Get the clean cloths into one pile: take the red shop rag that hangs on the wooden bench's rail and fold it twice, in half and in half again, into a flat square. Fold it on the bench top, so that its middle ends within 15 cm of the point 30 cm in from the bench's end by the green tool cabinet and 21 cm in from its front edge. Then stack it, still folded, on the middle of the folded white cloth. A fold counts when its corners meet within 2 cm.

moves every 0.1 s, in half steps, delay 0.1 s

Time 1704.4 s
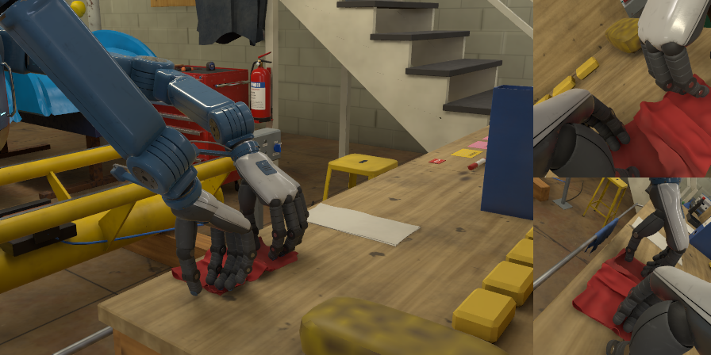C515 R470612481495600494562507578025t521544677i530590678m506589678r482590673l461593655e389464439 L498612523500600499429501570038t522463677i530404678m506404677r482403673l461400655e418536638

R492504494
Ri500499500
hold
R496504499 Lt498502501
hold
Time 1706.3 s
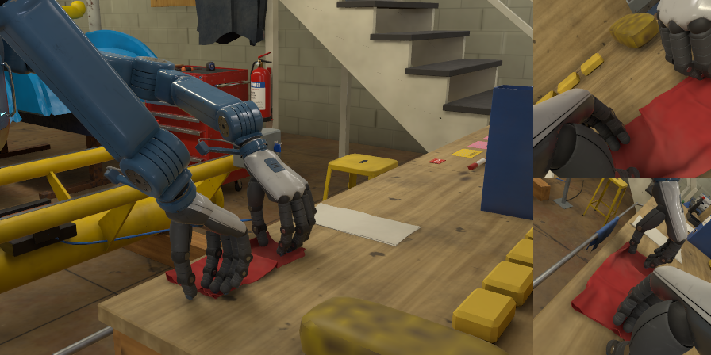C515 R468612478495600494563508578024t521544677i530589678m506589677r482590673l461593655e388464438 L502612528500600499429501570039t521464676i530404678m506404677r482403673l461400655e418536640

L500500503505500504500m500499500r500501500l500501500
Rm500501501 L502498501510500507500t500495500i500503500m500501500r500505500l500505500
L501496498512500511500t501489499i500506499m500502500
L500496497512500511500t502485497i500508498m500503499r500504500l500504500
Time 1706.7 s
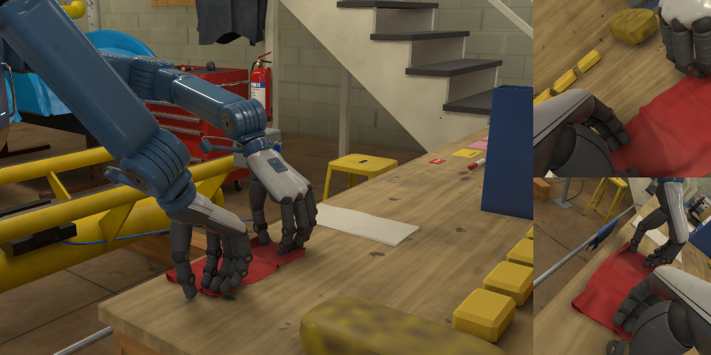C515 R468612478495600494563508578024t521544677i530589678m506589678r482590673l461593655e388464438 L502612528496600503429495570036t521462676i530405678m506404677r482406673l461403655e418535637

Lt500504501i500498500m500499501r500496500l500497500
Li500494501l500496500
Ri500501501 Lm500497502r500496500
L498498503i500496501m500497501
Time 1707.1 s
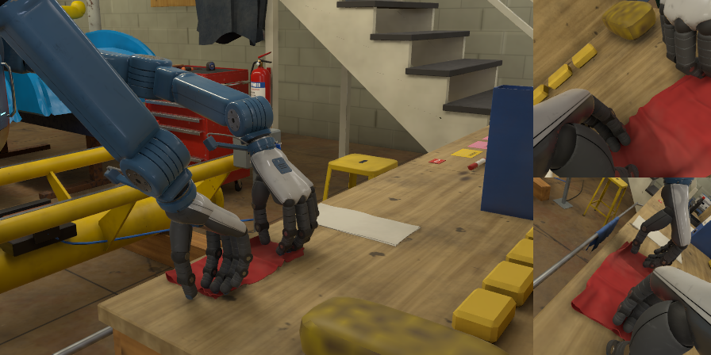C515 R468612478495600494563508578024t521544677i530589678m506589678r482590673l461593655e388464438 L502611528492599507429489570035t521462676i530405678m506405678r482403673l461401655e418534631

Rm500502501 Li500497501
hold
Lm500498501
L499500504
Ri500502500 L500500507
L500500507
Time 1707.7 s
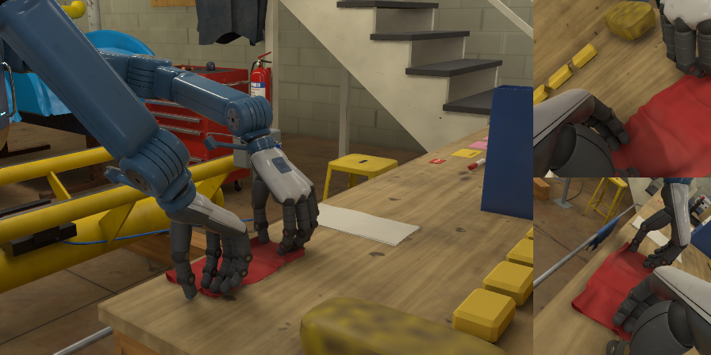C515 R468612478495600494563508578024t521544677i530589678m506589678r482590673l461593655e388464438 L502611528492599507429489570039t521463677i530403678m506403678r482403673l461401655e418534631

L500500510m500499500
L500502510
L500502510i499500500
Ri500501501 L500500510
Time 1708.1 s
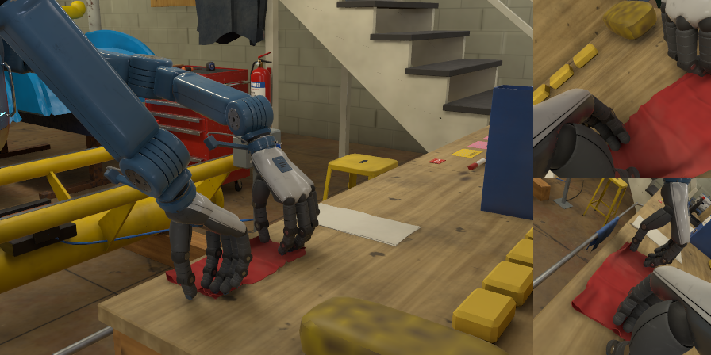C515 R468612478495600494563508578024t521544677i530589678m506589678r482590673l461593655e388464438 L502611529492599507429490570040t521464677i530402678m506403678r482403673l461401655e418534633

L500500510502500501500i500501500
L501500508m500501500
R494506498
Li500501500
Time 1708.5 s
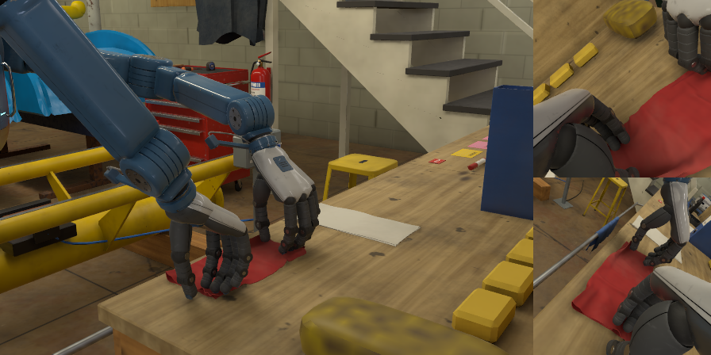C515 R468612478495600494563508578024t521544677i530589678m506589678r482590673l461593655e388464438 L503611530492599508430489570039t521464677i530403678m506403678r482403673l461401655e418534633

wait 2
Rm500501500 L498502506i500501499
Le498500489
L500500507
L500500510
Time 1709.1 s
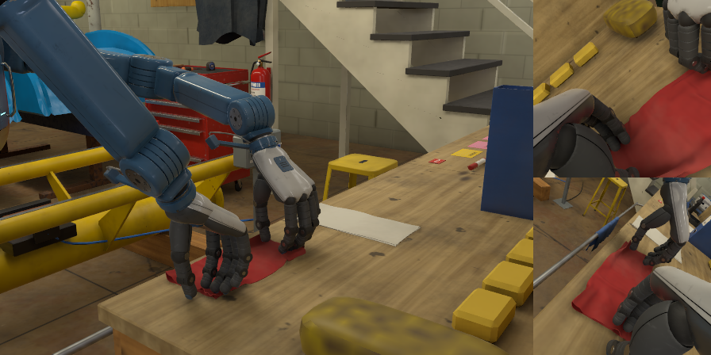C515 R468612478495600494563508578025t521544677i530589678m506590678r482590673l461593655e388464438 L503611531492599508430489570038t521464677i530404678m506404678r482403673l461401655e418534633

L500500510
hold
L500500507
L500500507i500500501
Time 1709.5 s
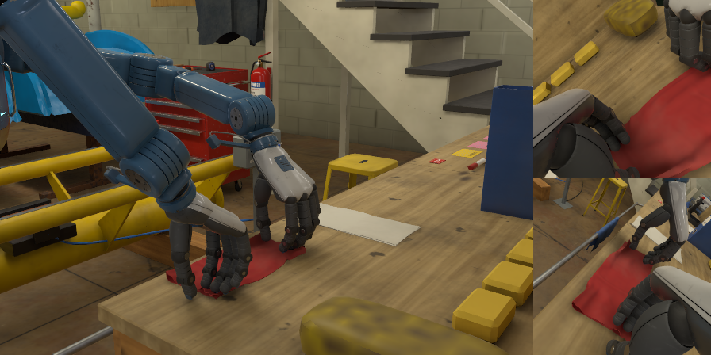C515 R468612478495600494563508578025t521544677i530589678m506590678r482590673l461593655e387464438 L503611532492599508429489570038t521464677i530404677m506404678r482403673l461401655e418533634

Rm500499501
Ri500501500
Rm500499500
hold
hold
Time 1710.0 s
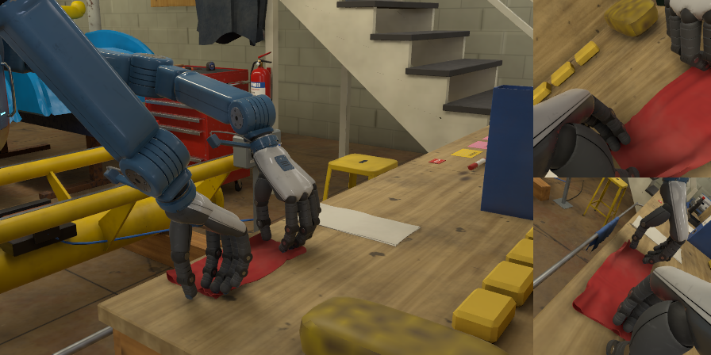C515 R468612478495600494562508578024t521544677i530589678m506589678r482590673l461593655e388464438 L503611532492599508429489570038t521464677i530404678m506404678r482403673l461401655e418533634

Ri500502500 L498500506i499499500
Lm499499500
L500500507
L501500508
Ri500501501 L500500510
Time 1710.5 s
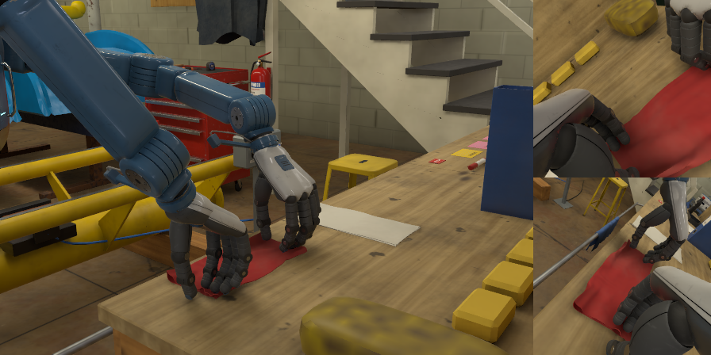C515 R468612478495600494562508578025t521544677i530590677m506590678r482590673l461593655e388464438 L504611533492599508430489570039t521464677i529404678m505404678r482403673l461401655e418533635

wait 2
Li500501500
Lm501500501
hold
Rm500498501 Lm501500500
L501498506i500501499
Rm500499500 L501494506
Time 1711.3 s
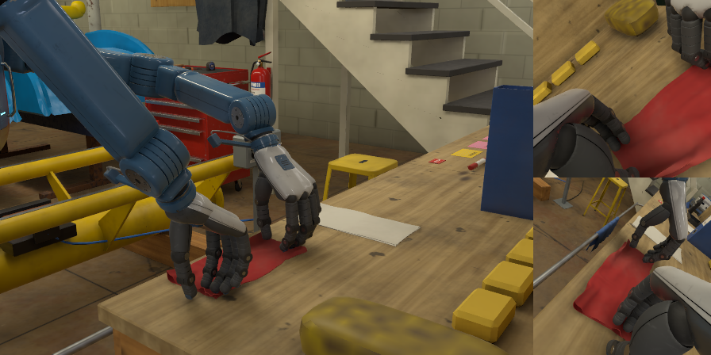C515 R468612478495600494562508578025t521544677i530589678m506590678r482590673l461593655e388464438 L504611533492599508430489570039t521464677i530403678m506404678r482403673l461401655e418533635

Rm500499500 L499484504
L499474504
Rm500501500 L501460506
L507454510498498499500i500499501
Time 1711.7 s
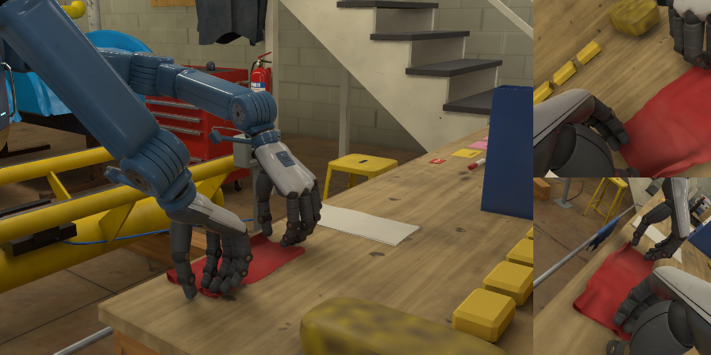C515 R468612478495600494562508578023t521544677i530589678m506588678r482590673l461593655e387464438 L504609534492599508429489570038t521464677i530404677m506404678r482403673l461401655e418532636

L527462524494496495500e503486510
L545480540491494491500
L550490543491494491500
L542496538493494493500
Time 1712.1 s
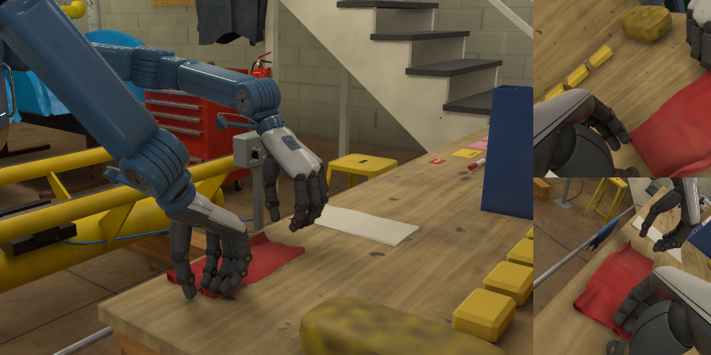C515 R468612478495600494563507578024t521544677i530590678m506589678r482590673l461593655e387464438 L510601539495600504427494568039t521464677i530403678m506404678r482403673l461401655e419529641

Rm500501501 L522498521
Ri501501501
L497496500498500499500
hold
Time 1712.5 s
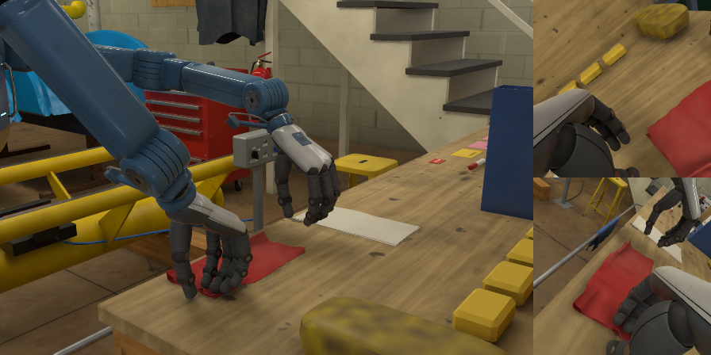C515 R468612478495600494563508578024t521544677i530589678m506588678r482590673l461593655e387464438 L516601543498600501425498567039t521464677i530403678m506404678r482403673l461401655e419530643

Rm500502500
R493502500i500501500 L498496506
R493496500 L499490512
R494486501 L500482520
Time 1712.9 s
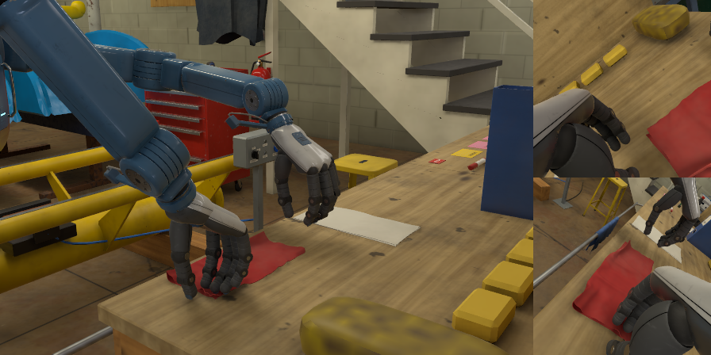C515 R468612478495600494563508578025t521544677i530589678m506590678r482590673l461593655e387463438 L516601544499600501425499567039t521464677i530403678m506404678r482403673l461401655e419530644

R496472502i499500500 L500476527498502499500
R498458503m500499500 L502472538496504495500
R498454503i500499500 L504472545495504494500
R498470503 L504480532495502496500
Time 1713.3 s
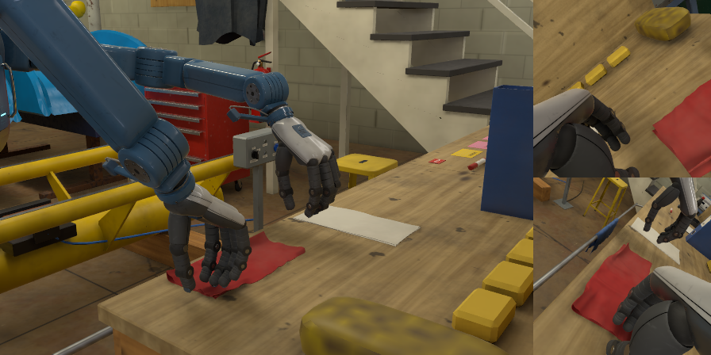C515 R468607477495600494562508578025t521544677i530590678m506590678r482590673l461593655e386459439 L517597549501600500426501568039t521464677i530403678m506404678r482403673l461401655e419529651

hold
R498500499499498502500
hold
hold
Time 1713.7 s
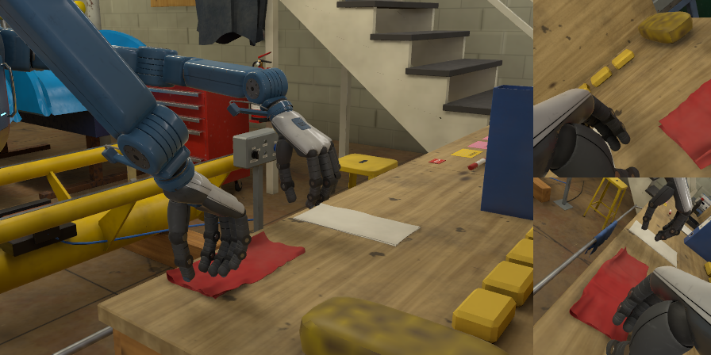C515 R468603478495600493562509578025t521544677i530589678m506590678r482590673l461593655e385456441 L518595553502600497427503568039t521464677i530403678m506404678r482403673l461401655e418529655

hold
hold
L495496504
R499498504 L495496504
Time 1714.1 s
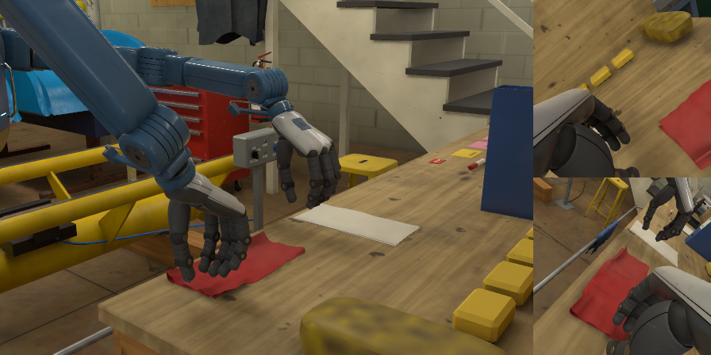C515 R468603478494600493562509578024t521544677i530589678m506590678r482590673l461593655e385456441 L518595553502600498427503568039t521464677i530403678m506404678r482403673l461401655e418529655

hold
hold
hold
R503490512501494498500t500497500i500503500m500502500r500502500l500503500 L499490519497502498500e500498507
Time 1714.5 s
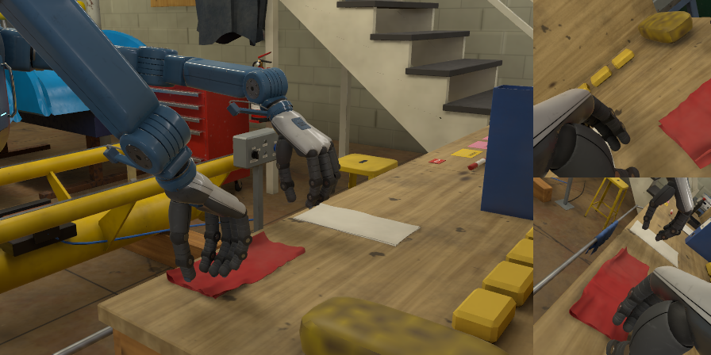C515 R468603478494600493562509578024t521544677i530589678m506590678r482590673l461593655e385456441 L518595553502600498427503568039t521464677i530403678m506404678r482403673l461401655e418529655

R509484521502488497500t500494500i500506500m500506500r500506500l500506500 L500482534495504496500
R515486531502484497500t500491500i500509500m500509500r500509500l500509500 L498482543495504496500
R516492536503482500500t500489500i500510500m500511500r500511500l500511500 L496488539495504496500
R519498538503482500500t500489500i500511500m500511500r500511500l500511500 L497490535495502496500
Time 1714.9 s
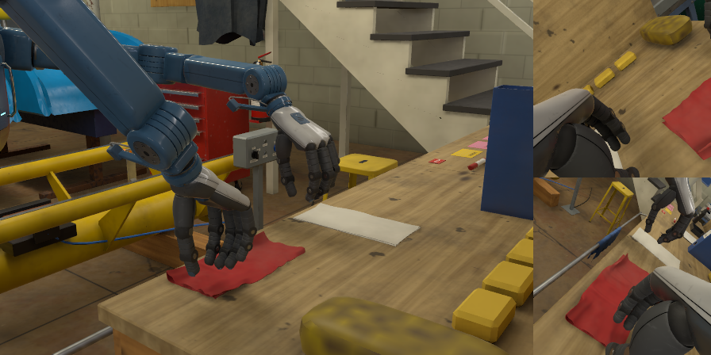C515 R470601482496600494556507583036t521538677i530595678m506595678r482596673l461598655e387457442 L518592558504600495429506570039t521464677i530403678m506404678r482403673l461401655e417528662

R520498537504482498500t500489500i500511500m500511500r500511500l500511500 L495488534495502496500
R519498536504480498500t500489500i500511500m500511500r500511500l500511500 L496490536497504498500
R519496536505480496500t500489500i500511500m500511500r500511500l501509500 L496488536497504498500
R519496536505482496500t500489500i500511500m500511500r500511500l500511500 L494488535497504498500
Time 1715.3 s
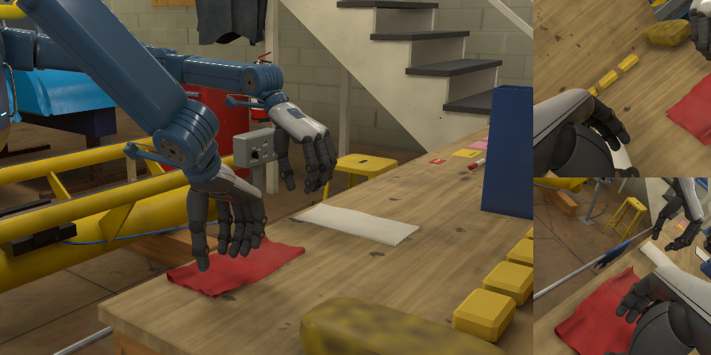C515 R475602490497600496543505590063t521525677i530609679m506609678r482610673l461613655e392460445 L518590566508599492431511571039t521464677i530403678m506404678r482403673l461401655e415530671

R518498537504482498500t500490500i500510500m500509500r500509500l500508500 L494488535497502498500
R519498538504480498500m500506500r500506500l500505500 L497488535495502496500
R520498537504482498500l500502500 L499488536495504496500e491508523
R519498536504482498500 L497490535497504498500e494502518
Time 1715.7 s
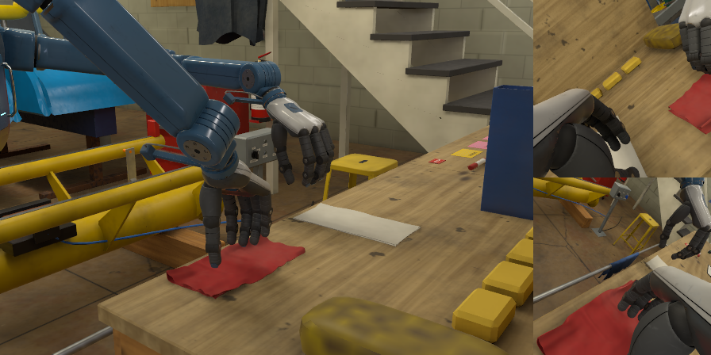C515 R479602498499600498529502596088t521512677i530621679m506621678r482622673l461624655e398465448 L518588573510599489433515572039t521464677i530403678m506404678r482403673l461401655e413531679

R517498534504482498500 L495488531497502498500
R513500527504488498500 L495490524
R507504517503494500500 L496494516497502500500
R505506511
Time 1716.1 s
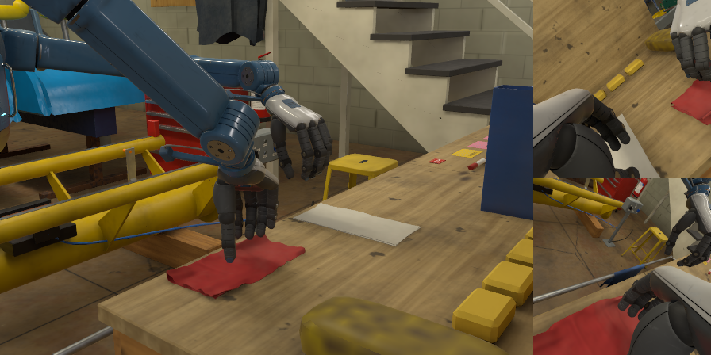C515 R483602505500600501516499599090t521511677i530622679m506622678r482623673l460625655e403469451 L517586579512598487434518573039t521464677i530403678m506404678r482403673l461401655e410531685

R504508508
R503508507
R501506506
R501504506
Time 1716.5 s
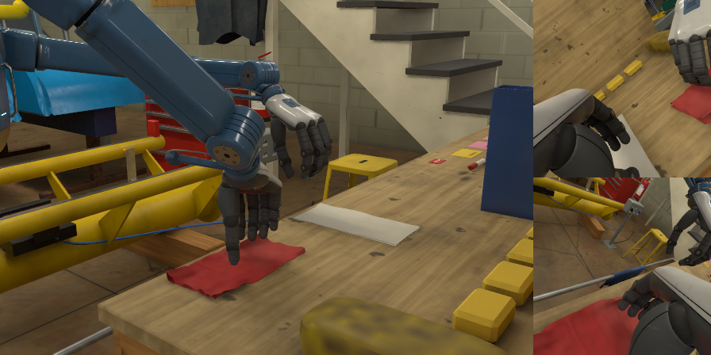C515 R485604507500600501515499599090t521511677i530622679m506622678r482623673l461625655e405471452 L517586580512598486435518574039t521464677i530403678m506404678r482403673l461401655e410531686

R501502506 L498496503
hold
hold
hold
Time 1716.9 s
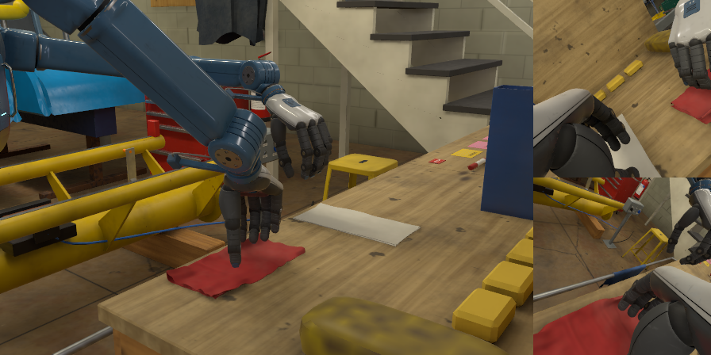C515 R485605508500600501515499599090t521511677i530622679m506622678r482623673l461625655e405472453 L517586580512598486435518574039t521464677i530403678m506404678r482403673l461401655e410531686

hold
hold
R498498499 L497498498
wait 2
R496496502
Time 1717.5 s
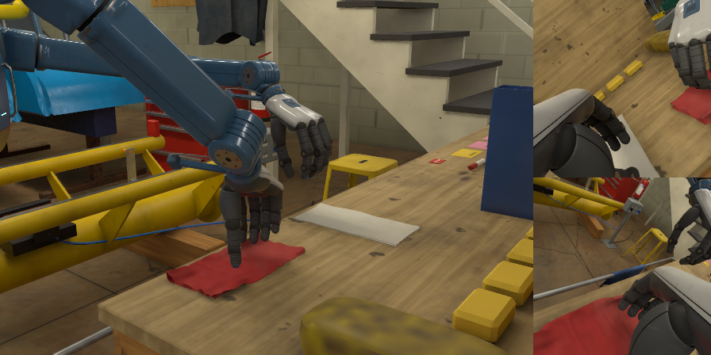C515 R486606508500600502515498599090t521511677i530622679m506622678r482623673l461625655e405473453 L517586579512598486435518574039t521464677i530403678m506404678r482403673l461401655e410531685

R496496502
hold
R497502500
R497508500
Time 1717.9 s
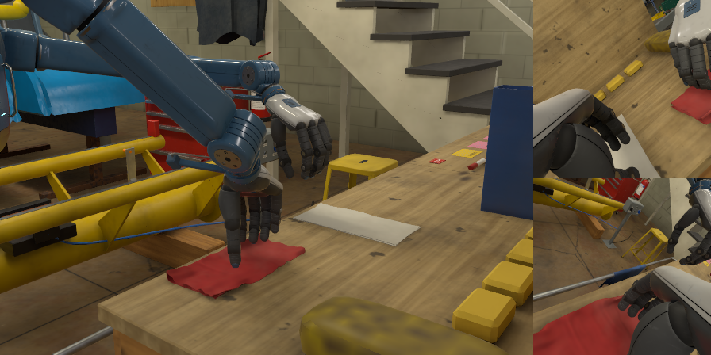C515 R485606508500600502515499599090t521511677i530622679m506622678r482623673l461625655e405472453 L517586579512598486435518574039t521464677i530403678m506404678r482403673l461401655e410531685

R499514502
R499518502
R496520502
R496518502
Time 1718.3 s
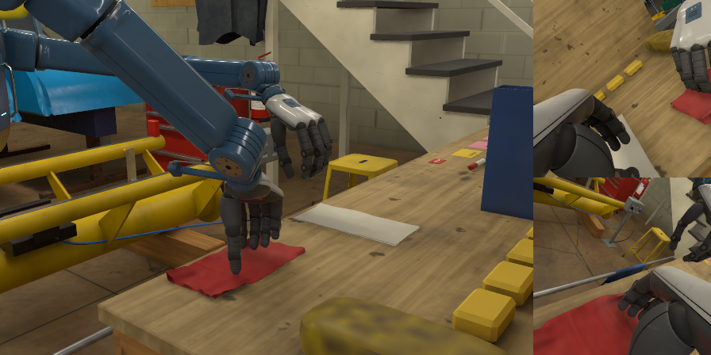C515 R485610508500600501515499599090t521511677i530622679m506622678r482623673l461625655e406475453 L517586579512598486435518574039t521464677i530403678m506404678r482403673l461401655e410531685

R497514500
R497510500
hold
hold
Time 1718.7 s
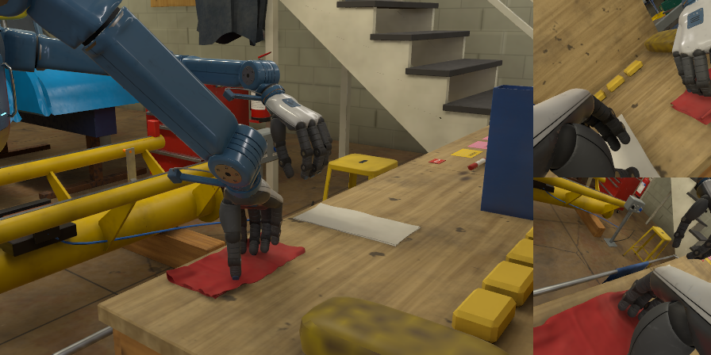C515 R485612508500600501515499599090t521511677i530622679m506622678r482623673l461625655e407477453 L517586579512598486435518574039t521464677i530403678m506404678r482403673l461401655e410531685

hold
R502504497501508498500t501499500
R506504492501516498500
R508504489503520500500
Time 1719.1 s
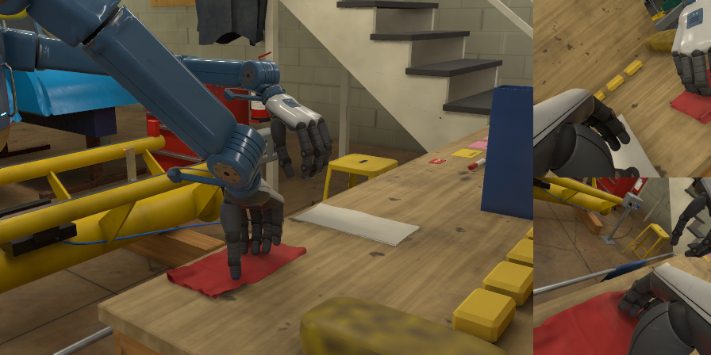C515 R486612507500600501520499598089t522511677i530622679m506622678r482623673l461625655e407476453 L517586579512598486435518574039t521464677i530403678m506404678r482403673l461401655e410531685

R508504489503520500500
R507504487501520498500
R505504489501520498500
R508504489501522498500t499497499
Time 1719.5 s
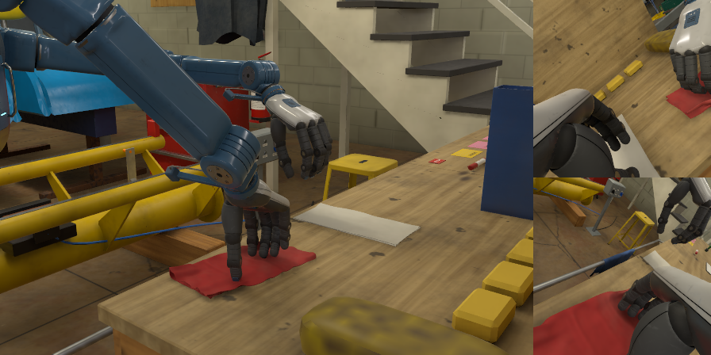C515 R489612505500600501534499594089t522512677i530622679m506622678r482623673l461625655e406475452 L517586579512598486435518574039t521464677i530403678m506404678r482403673l461401655e410531685

R508504489501522498500
R508504489501520498500t498497499
R508504489501520498500
R508504489500520500500
